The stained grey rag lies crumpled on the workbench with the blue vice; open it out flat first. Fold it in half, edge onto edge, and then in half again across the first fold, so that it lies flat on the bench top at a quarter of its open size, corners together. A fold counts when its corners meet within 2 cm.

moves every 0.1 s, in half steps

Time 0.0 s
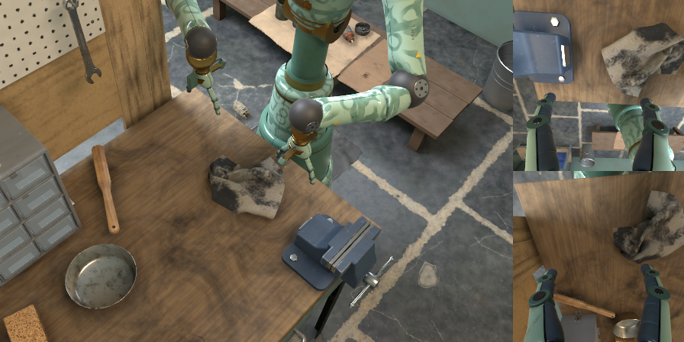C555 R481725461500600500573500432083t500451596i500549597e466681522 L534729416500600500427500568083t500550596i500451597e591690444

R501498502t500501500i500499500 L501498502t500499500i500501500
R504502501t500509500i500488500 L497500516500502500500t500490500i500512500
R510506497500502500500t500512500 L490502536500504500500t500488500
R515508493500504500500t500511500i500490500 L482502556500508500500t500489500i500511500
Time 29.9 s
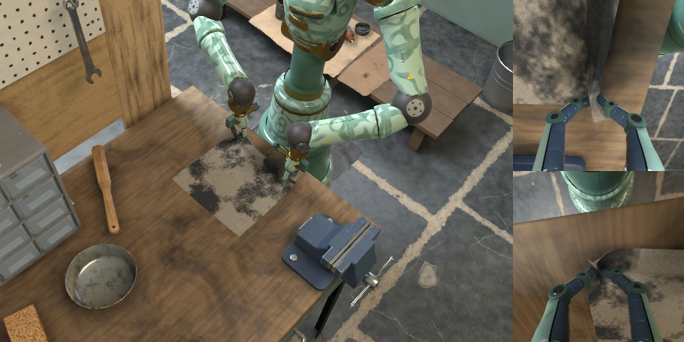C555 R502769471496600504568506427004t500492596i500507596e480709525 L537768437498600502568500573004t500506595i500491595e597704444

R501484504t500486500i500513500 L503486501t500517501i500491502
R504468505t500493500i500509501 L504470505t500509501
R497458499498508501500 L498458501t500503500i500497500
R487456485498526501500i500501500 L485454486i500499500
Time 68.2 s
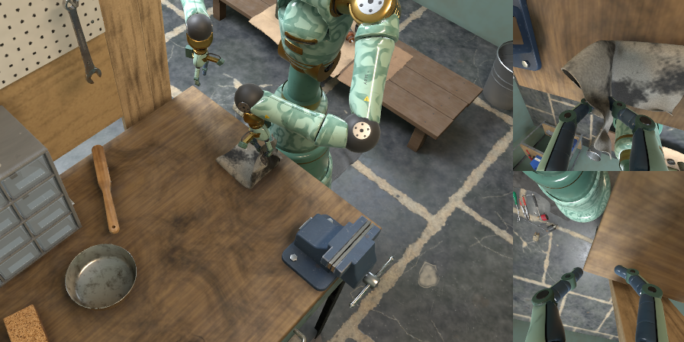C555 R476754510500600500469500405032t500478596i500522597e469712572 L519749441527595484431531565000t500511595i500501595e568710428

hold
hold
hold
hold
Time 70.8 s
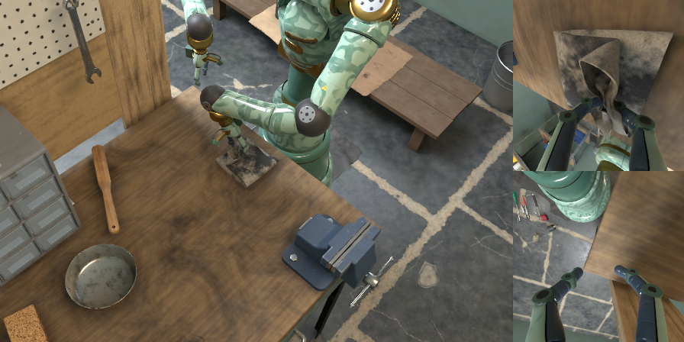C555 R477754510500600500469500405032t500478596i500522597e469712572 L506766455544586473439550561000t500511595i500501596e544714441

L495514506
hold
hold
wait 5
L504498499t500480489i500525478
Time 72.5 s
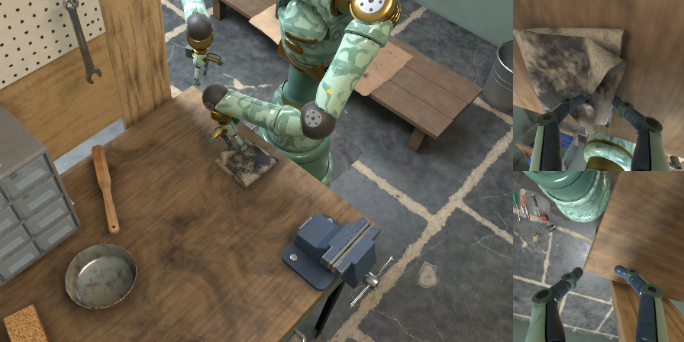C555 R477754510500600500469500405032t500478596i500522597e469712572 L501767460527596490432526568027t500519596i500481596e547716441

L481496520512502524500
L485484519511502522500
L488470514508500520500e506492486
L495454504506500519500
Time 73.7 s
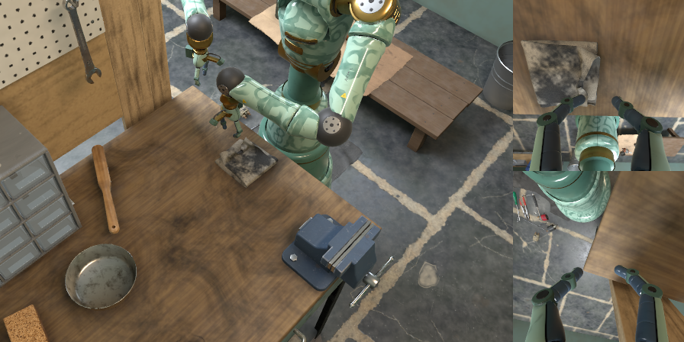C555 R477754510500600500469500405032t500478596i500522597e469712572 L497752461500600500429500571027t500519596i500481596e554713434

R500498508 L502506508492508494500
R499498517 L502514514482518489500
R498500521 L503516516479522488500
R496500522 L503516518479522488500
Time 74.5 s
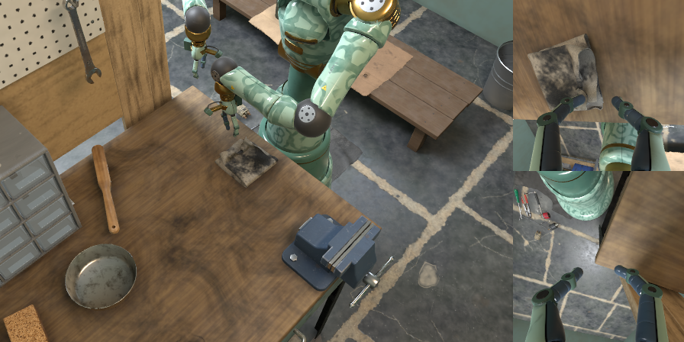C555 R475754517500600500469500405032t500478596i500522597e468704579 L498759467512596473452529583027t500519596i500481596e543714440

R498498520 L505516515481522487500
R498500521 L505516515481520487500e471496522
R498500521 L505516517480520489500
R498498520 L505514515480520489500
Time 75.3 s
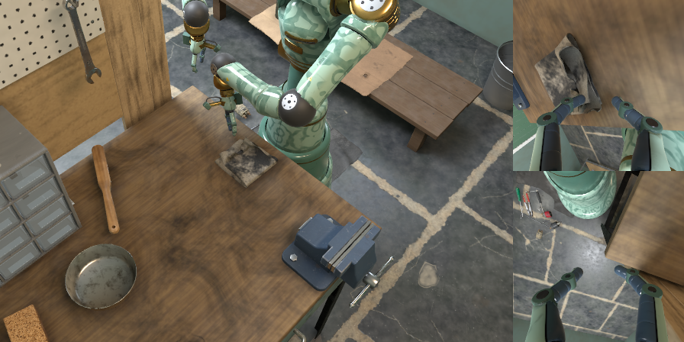C555 R474754523500600500469500405032t500478596i500522597e466696583 L499763471515587452475550583027t500519596i500481596e536714448

hold
hold
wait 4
L508506487
L515512474
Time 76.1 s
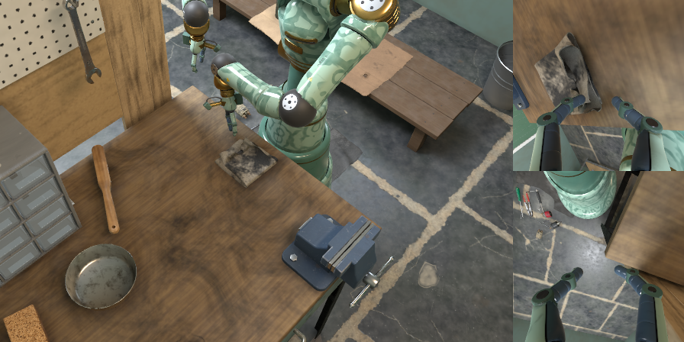C555 R474754523500600500469500405032t500478596i500522597e466696583 L499764470515587453475550583027t500519596i500481596e536714447

L518512469
L514508472
L512504477
L510502478
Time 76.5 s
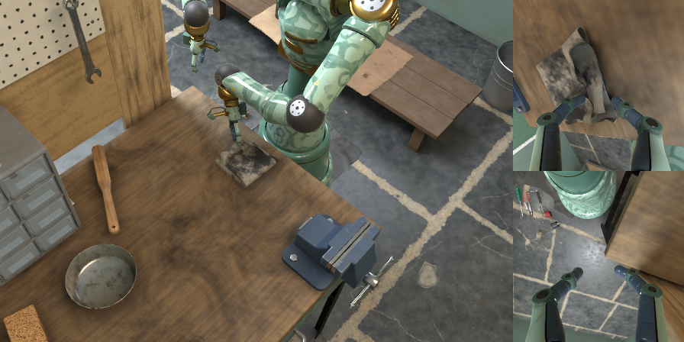C555 R474754523500600500469500405032t500478596i500522597e466696583 L502766464515587453475550583027t500519596i500481596e540714443

L509500481
L509500481
L507500483
L508502485
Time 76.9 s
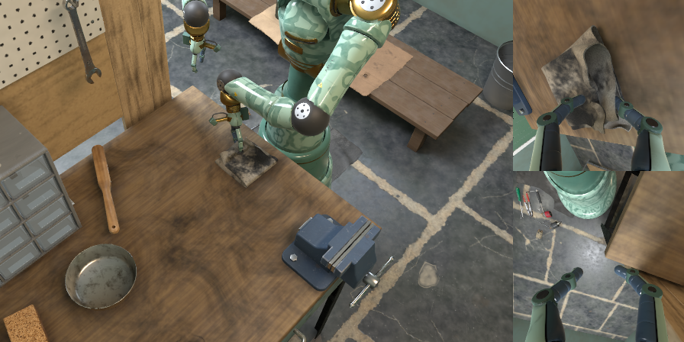C555 R474754523500600500469500405032t500478596i500522597e466696583 L503766460515587453475550583027t500519596i500481596e543713440

L508502493
L509500501
L511500507e497496499
L514500512
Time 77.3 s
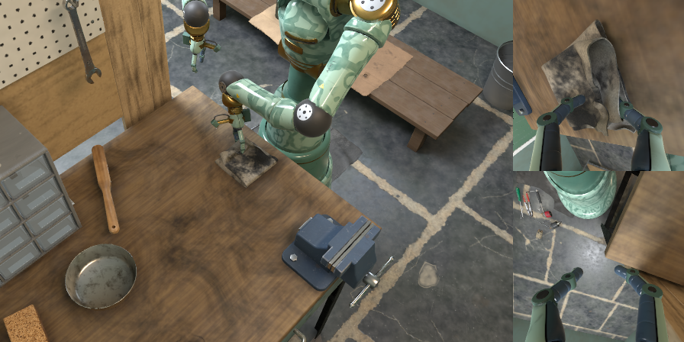C555 R474754523500600500469500405032t500478596i500522597e466696583 L505767460515587453475550583027t500519596i500481596e543713440

L515498514
L515498516
L514498517
L512498517
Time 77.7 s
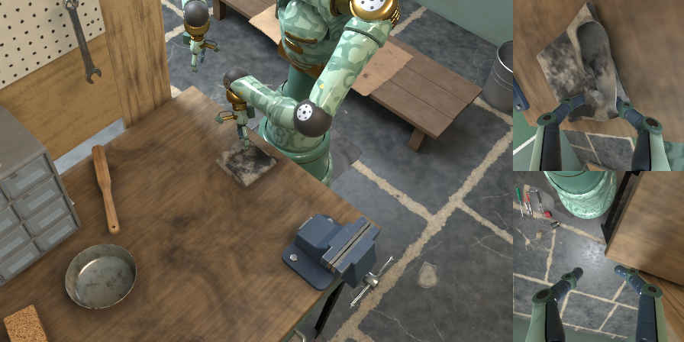C555 R474754523500600500469500405032t500478596i500522597e466696583 L507767463515587453475550583027t500519596i500481596e544714440

L511498515
L510498513
L507498508
hold
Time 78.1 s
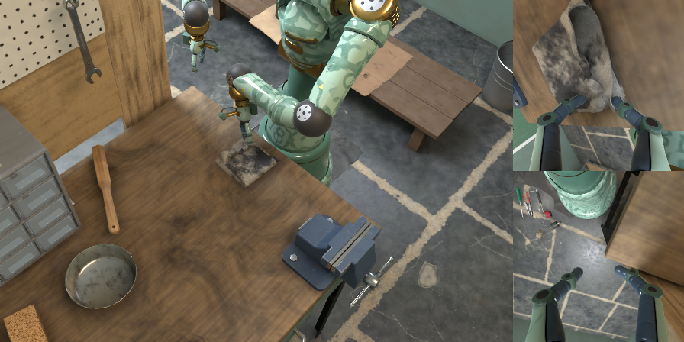C555 R474754523500600500469500405032t500478596i500522597e466696583 L509767466515587453475550583027t500519596i500481596e544715441

hold
L498498507
L494498514
L489496518
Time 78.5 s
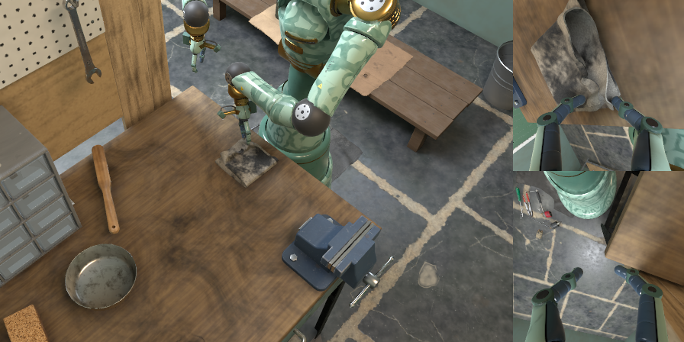C555 R474754523500600500469500405032t500478596i500522597e466696583 L508767467515587453475550583027t500519596i500481596e543715443

L486492515
L485480507
L489468491
L496462468
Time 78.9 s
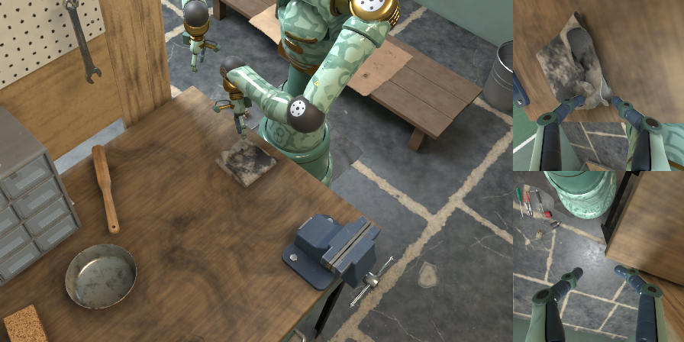C555 R474754523500600500469500405032t500478596i500522597e466696583 L504763469515587453475550583027t500519596i500481596e540714444

L506468444e516468457
L513484429
L517502426
L515518439
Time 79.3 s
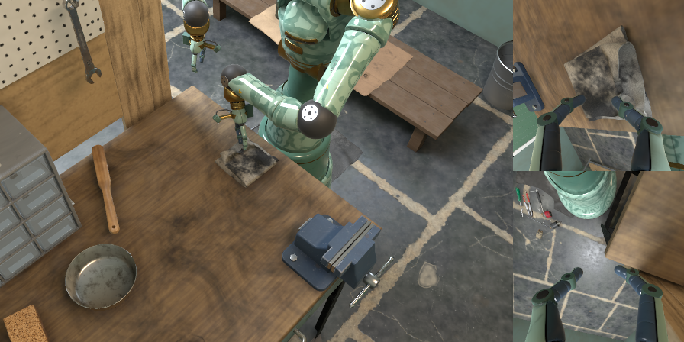C555 R474754523500600500469500405032t500478596i500522597e466696583 L506759455515587453475550583027t500519596i500481596e546709435

L512530458
L508532479
L503526495
L499516509
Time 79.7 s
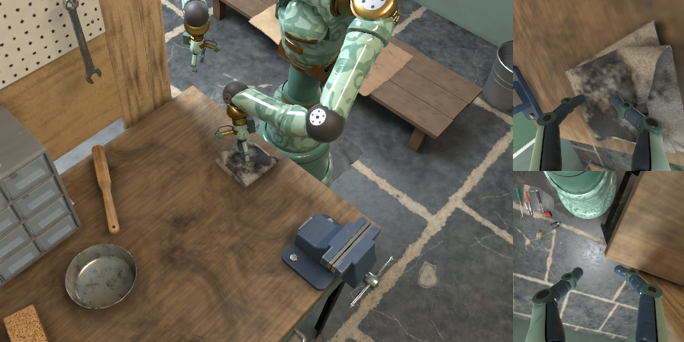C555 R474754523500600500469500405032t500478596i500522597e466696583 L507766449515587453475550583027t500519596i500481596e549710434

L497506516
L496502520
L494500523
L494500523
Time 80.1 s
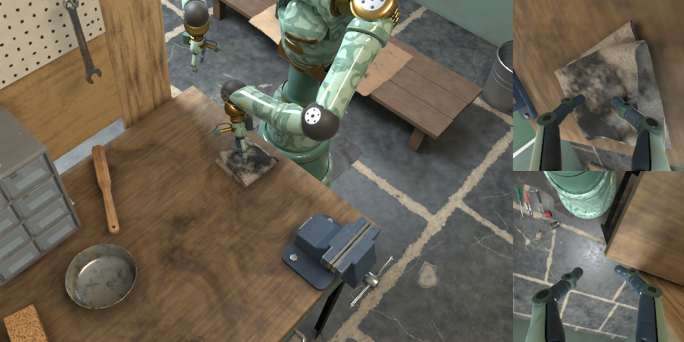C555 R474754523500600500469500405032t500478596i500522597e466696583 L506767453515587453475550583027t500519596i500481596e547711436

L494500523
L494500523e483500512
L494498523
L496498520
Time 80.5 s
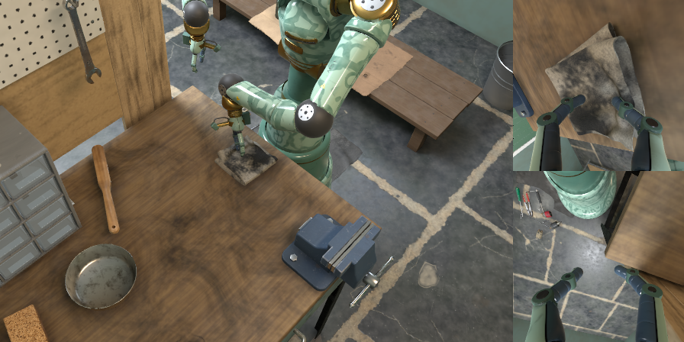C555 R474754523500600500469500405032t500478596i500522597e466696583 L504767458515587452475550583026t500519596i500481596e544712439

L498498515
L500498508
hold
hold
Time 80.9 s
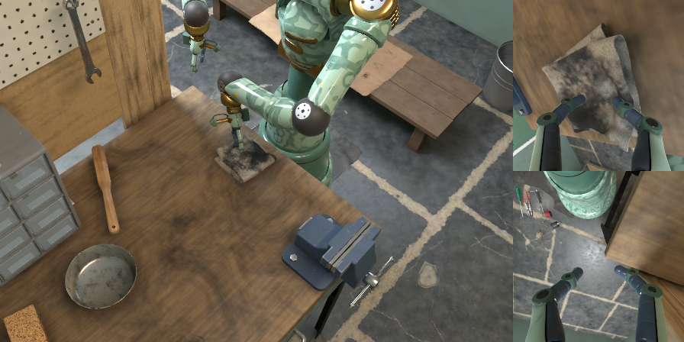C555 R474754523500600500469500405032t500478596i500522597e466696583 L503767460515587453475550583026t500519596i500481596e543713440

hold
L501498497
L500492494
L495480491
L490468488
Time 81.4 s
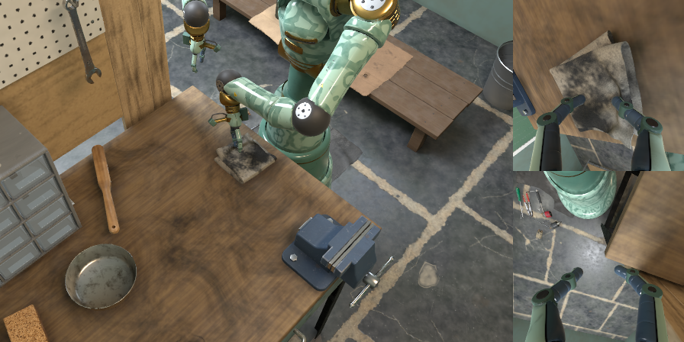C555 R474754523500600500469500405032t500478596i500522597e466696583 L502764459515587452475550583026t500519596i500481596e543712439

L476466484
L463472482
L460488485
L465506488
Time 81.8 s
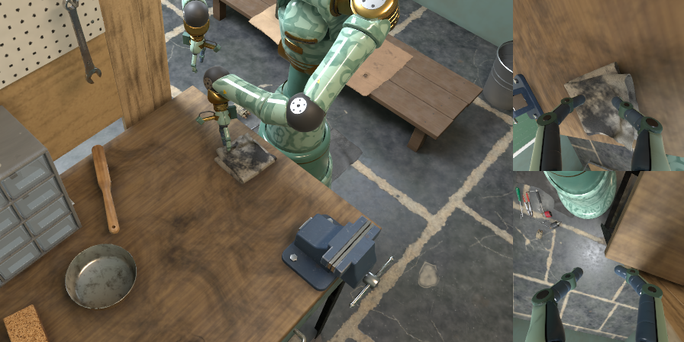C555 R474754523500600500469500405032t500478596i500522597e466696583 L494760455515587453475550583026t500519596i500481596e539709440

L478518490
L494524494
L501524496
L502520493
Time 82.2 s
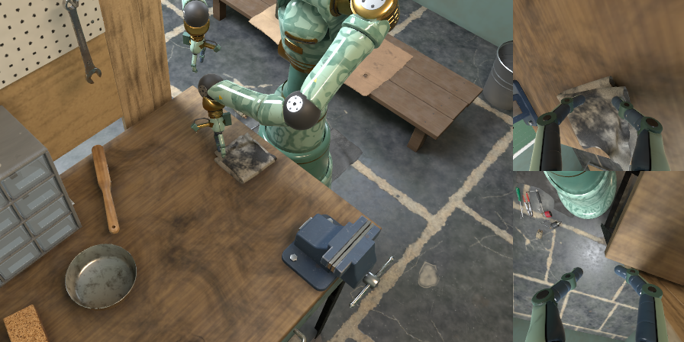C555 R474754523500600500469500405032t500478596i500522597e466696583 L492765454515587453475550583026t500519596i500481596e537710442

L503512489
L506506486e500494494
L507502483
L506500486
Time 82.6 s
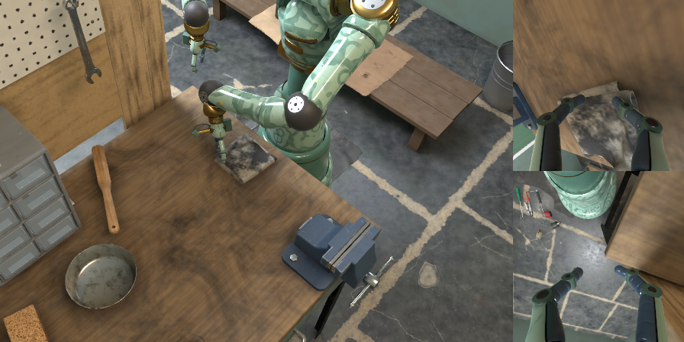C555 R474754523500600500469500405032t500478596i500522597e466696583 L493767451515587453475550583026t500519596i500481596e538709441

L504500492
hold
hold
hold
L503488497
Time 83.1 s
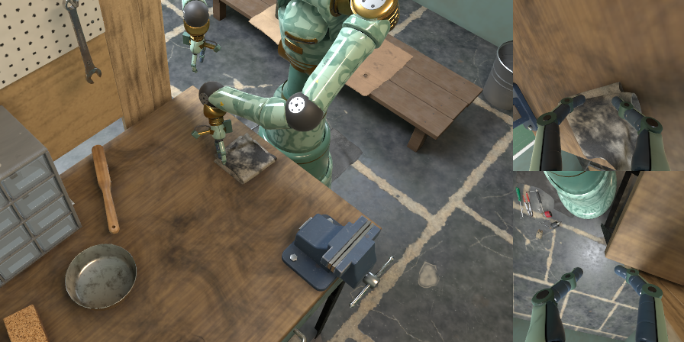C555 R474754523500600500469500405032t500478596i500522597e466696583 L493767450515587453475550583026t500519596i500481596e538709441

L501478497
L494474508
L485474519
L480486529
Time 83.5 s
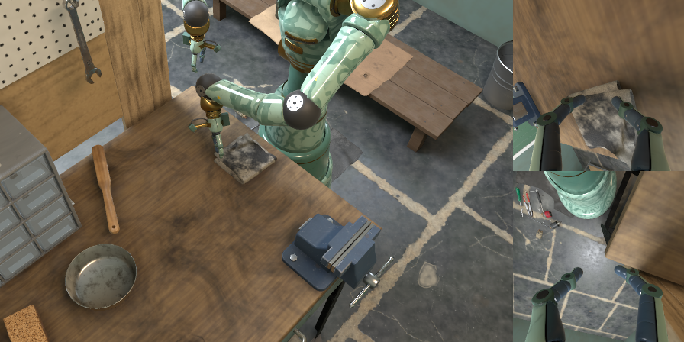C555 R474754523500600500469500405032t500478596i500522597e466696583 L490762452515587453475550583026t500519596i500481596e537708441

L479500534
L486514528
L491520518
R504498499 L497514509
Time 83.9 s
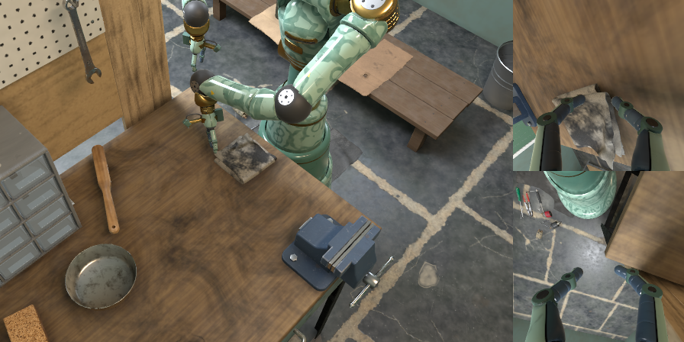C555 R474754523500600500469500405032t500478596i500522597e466696583 L487765457515587453475550583026t500519596i500481596e533709446

hold
hold
hold
L506504494
L509508489
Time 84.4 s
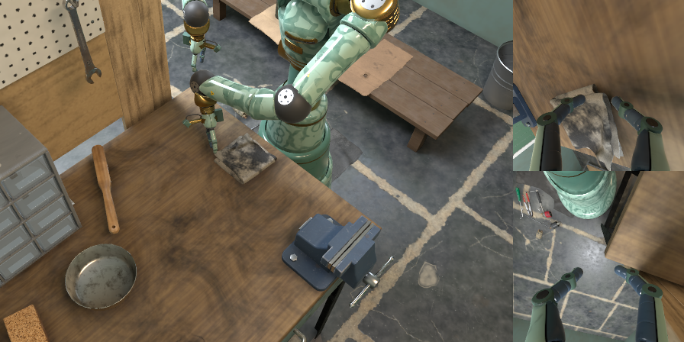C555 R474754523500600500469500405032t500478596i500522597e466696583 L487766457515587453475550583026t500519596i500481596e533710447

L510506484
L508502485
L504498486
L504498486
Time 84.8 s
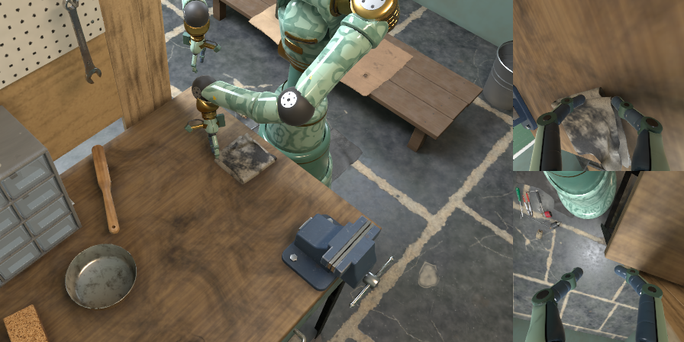C555 R474754523500600500469500405032t500478596i500522597e466696583 L488767454515587453475550583026t500519596i500481596e534710445

L504496486
L505496488
L505496488
L505496490
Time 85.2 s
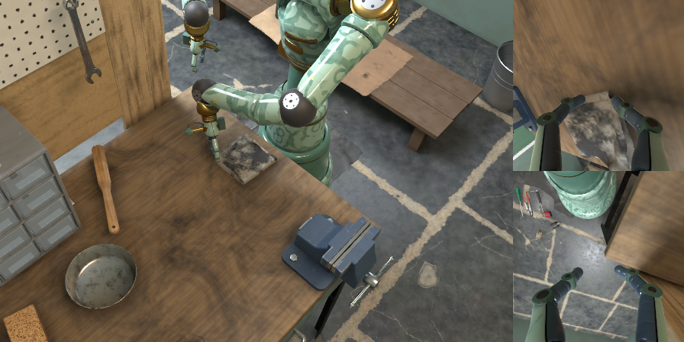C555 R474754523500600500469500405032t500478596i500522597e466696583 L488766452515587453475550583026t500519596i500481596e535709444

L505496494
hold
hold
L507486508t500497500i500503500e496490495
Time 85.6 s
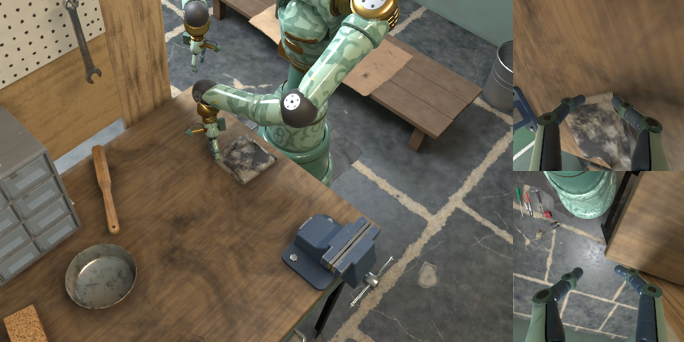C555 R474754523500600500469500405032t500478596i500522597e466696583 L489766450515587453475550583026t500519596i500481596e536709443

L512474517503498501500t500494499i500509498
L519474519510492505500t500497500i500503500
L527478519520486511500t500492497i500512496
L536482520525482513500t500501501i500498501
